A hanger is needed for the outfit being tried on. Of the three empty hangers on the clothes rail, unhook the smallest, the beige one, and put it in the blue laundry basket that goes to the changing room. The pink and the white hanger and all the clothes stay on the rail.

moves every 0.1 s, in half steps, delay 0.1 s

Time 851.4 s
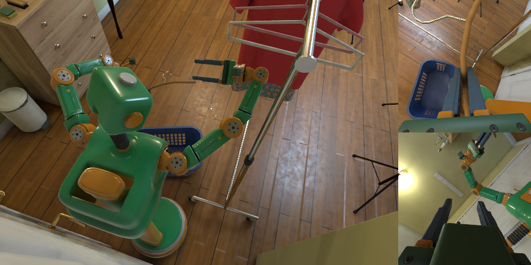C559 R502665415404514524488558420047e534680362 L449735443567574492524468408010e380676408

hold
hold
L500500497
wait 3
R496502496 L499500499
R496508496e500504500 L499506499e503510503
R496514496e499512501 L499512499e503518503
R497520494e497520503 L499520496e503524503
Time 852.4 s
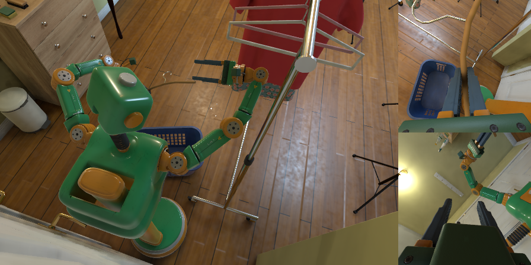C559 R501666415404514524488558420047e534681361 L449736444567574492524468408010e380678408

R497528494e496528504 L499526496e504530502
R497534497e496534504 L500534497e504536502
R497540497e498540504 L499540499e503542503
R497546497e503544500 L499546499e503544503
R496550496e504548496 L497548497e503546503
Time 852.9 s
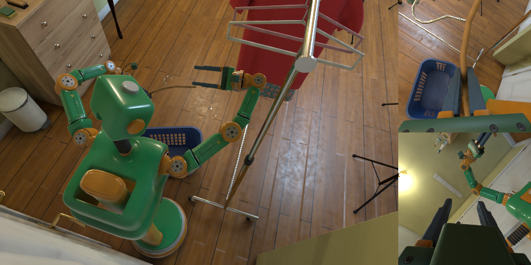C559 R502673415404514524488558420047e534688361 L449744443567574492524468408010e380685408

R496548496e501546499 L497546497e503546503
R497546494e500544503 L500542497e503546503
R499542496e497542506 L500540497e503544503
R497538497e497538506 L499538499e503542503
R497536497e496534504 L497536497e504538502
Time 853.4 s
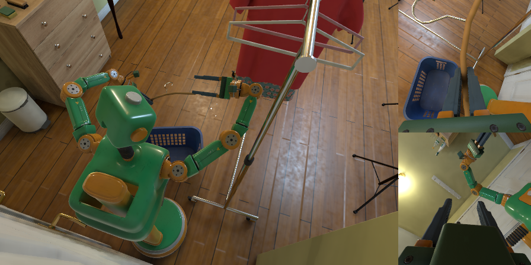C559 R502687415404514524488558420047e535702361 L450757443567574492524468408010e380699408

R496538496e497538503 L497538497e504540502
R496542496e498542504 L499540496e503544503
R497542497e498542504 L500540497e503544503
R497540497e498538504 L499538499e503542503
R497540497e497538503 L499538499e503542503
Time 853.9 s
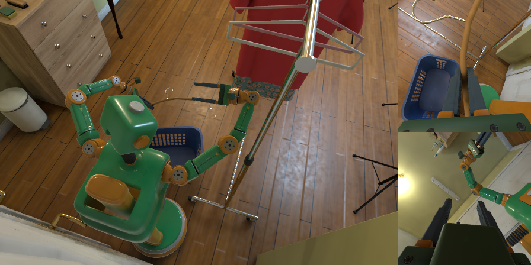C559 R501696415404514524488558420047e535711360 L449766443567574492524468408010e380707408

R499540496e497540503 L499538499e504542502
R499540496e497540506 L497540497e504542502
R497540497e497540506 L497540497e501542501
R497540497e498540504 L500538497e503542503
R497540497e499540501 L500540497e503542503
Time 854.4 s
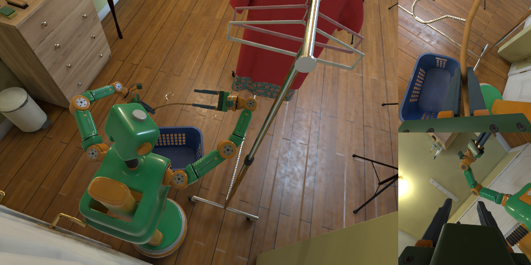C559 R502708415404514524488558420047e535723361 L449778443567574492524468408010e380720408

R497536497e497538503 L499536499e504540502
R496536496e497538503 L499536499e504540502
R496540496e496540504 L499538499e504542502
R497544497e497544503 L499544496e501546501
R497544497e498542504 L499542496e501546501
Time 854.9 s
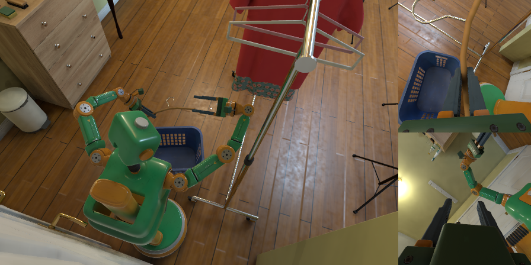C559 R501718414404514524488558420047e535734361 L449788444567574492524468408010e380730408

R497544497e498544504 L499542499e503546503
R499542496e498542504 L499540499e503544503
R497540497e498540504 L500540497e503542503
R497538497e497538503 L499538499e504540502
R497544497e497542503 L499542499e503544503
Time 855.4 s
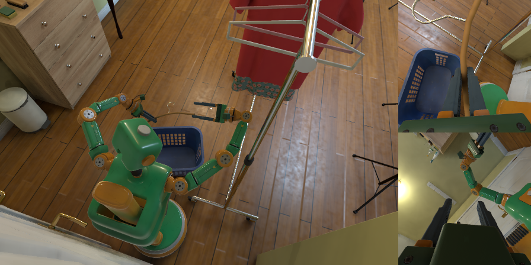C559 R501728414404514524488558420047e535743361 L449799443567574492524468408010e380739408

R497544497e498544504 L499542499e501546501
R497542497e498542504 L500542497e501544501
R497540497e497540503 L499540499e501542501
R499540496e497540503 L497538497e501542501
R499544496e497542503 L497542497e501544501
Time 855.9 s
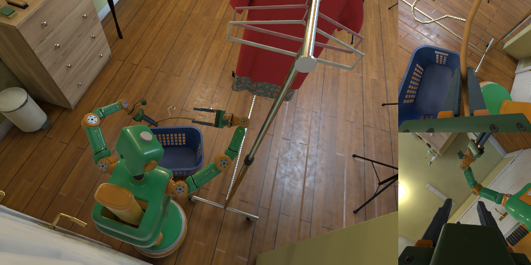C559 R501740415404514524488558420047e535756360 L449811443567574492524468408010e380752408

R497544497e498544504 L500544497e503546503
R499544499e498544504 L501544499e503546503
R499540499e498540504 L499538499e503542503
R497536497e497536503 L499536499e503538500
R496536496e496536504 L497536497e503540500
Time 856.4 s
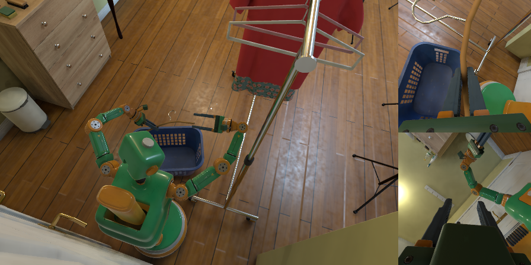C559 R502751415404514524488558420047e535767361 L449822443567574492524468408010e380763408

R497532497e491536508 L499532499e503540500
R497526497e493528510 L500524497e503534500
R497518497e494520505 L500516497e501522501
R497512497e498512504 L500510497
hold
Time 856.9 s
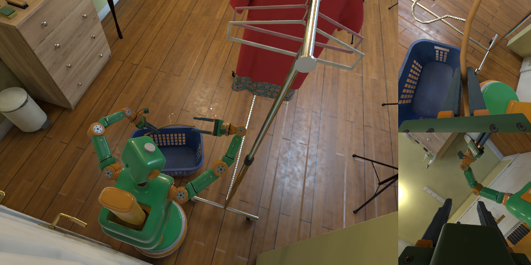C559 R501758414404514524488558420047e534773361 L449828443567574492524468408010e380770408

L499502499
hold
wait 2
R500502497 L499502499
R500508497e497506503 L499508499e503510503
R497516497e499516501 L500514497e501518501
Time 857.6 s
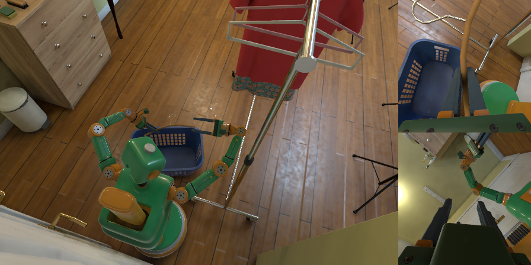C559 R501759414404514524488558420047e534774361 L449829443567574492524468408010e380770408

R497522497e499524501 L500522497e501524501
R497528497e498530504 L499528499e501530501
R497536497e497536503 L499536499e503538503
R497542497e499542501 L499540499e501544501
R499548499e501546499 L499546499e503546503
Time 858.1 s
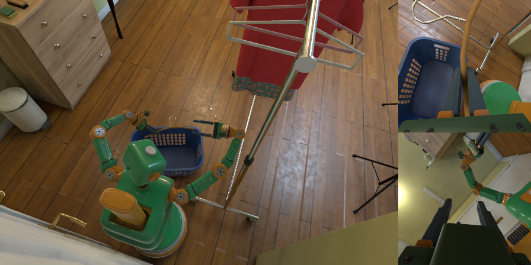C559 R501765414404514524488558420047e534780361 L449836443567574492524468408010e380777408

R499554499e506552497 L499554499e501548504
R497546497e503544500 L500546497e503544503
R497542497e499542501 L500540497e501542501
R497540497e497540503 L499538499e503542500
R497546497e499544501 L499544499e503546503
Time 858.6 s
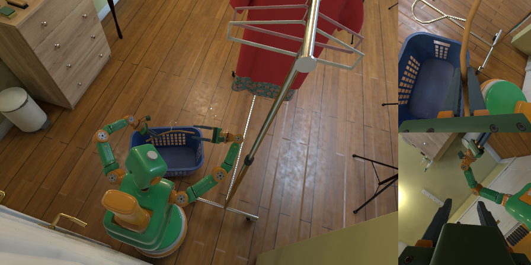C559 R501777414404514524488558420047e535792361 L449848443567574492524468408010e380788408

R499546499e499546501 L500544500e503548503
R500540497e498542504 L499540499e501544501
R499538496e497538503 L499538499e501540501
R497540497e499540501 L499540499e501542501
R499542499e500542503 L500540497e503542503
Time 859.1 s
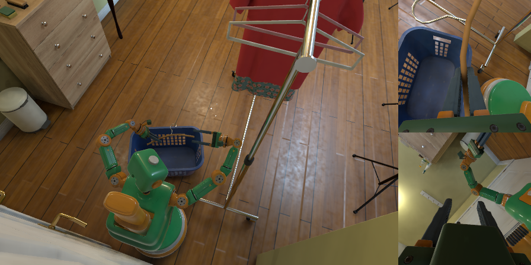C559 R501789414404514524488558420047e535803361 L449859443567574492524468408010e380800408

R499538499e498538504 L499536499e501540501
R497536497e497536503 L499536499e503540500
R497542497e497542503 L499542499e503544500
R499546499e500548503 L501546499e503548503
R499542499e500544503 L501540499e501544501
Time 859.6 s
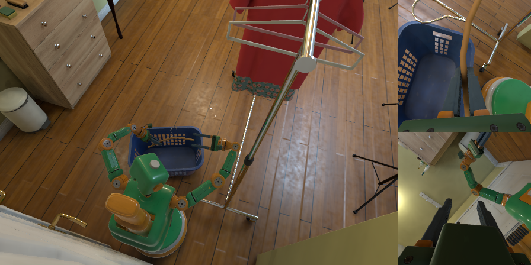C559 R501799414404514524488558420047e535814361 L449870443567574492524468408010e380810408

R499538499e499538501 L499536499e501540501
R497538497e499538501 L499538499e501540501
R497540497e499540501 L499540499e501542501
R499542499e497542503 L499540499e501542501
R499540499e497540503 L499540499e501542501
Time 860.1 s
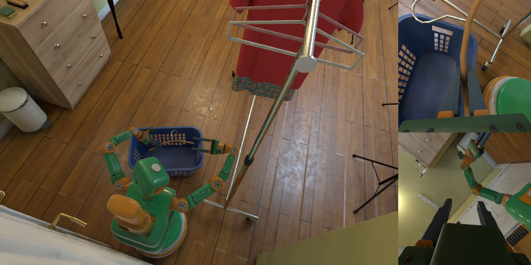C559 R501811414404514524488558420047e535827361 L449882443567574492524468408010e380823408

R499540499e497540503 L500540500e501542501
R497542497e500542500 L500542500e503544503
R497542497e499542501 L499540499e501542501
R499542499e497544503 L499542499e501544501
R500542497e500544503 L500542497e501544501
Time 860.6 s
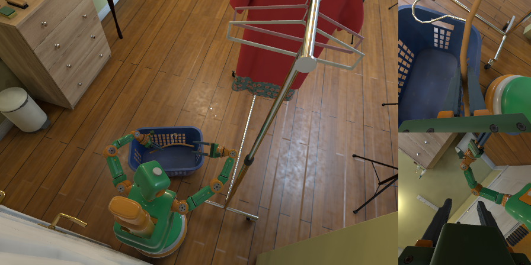C559 R501821414404514524488558420047e535836361 L449892443567574492524468408010e380832408

R499542499e499542501 L500540497e501542501
R499540499e499540501 L499538499e501542501
R499540499e499540501 L500540500e501542501
R499540499e499540501 L500538500e501542501
R499540499e499542501 L499540499e501542501
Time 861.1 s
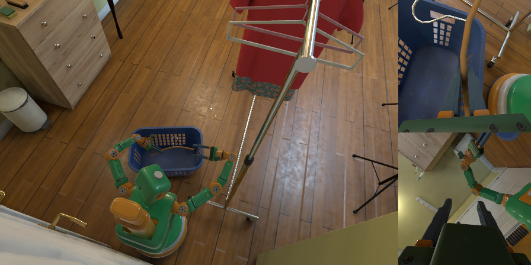C559 R501833414404514524488558420047e535849361 L449903443567574492524468408010e380845408

R497538497e499540501 L499538499e501540501
R499540499e499540501 L500540500e501542501
R499538499e499538501 L500538500e501540501
R499538499e499538501 L499536499e501540501
R500538497e499540501 L499536499e500540500
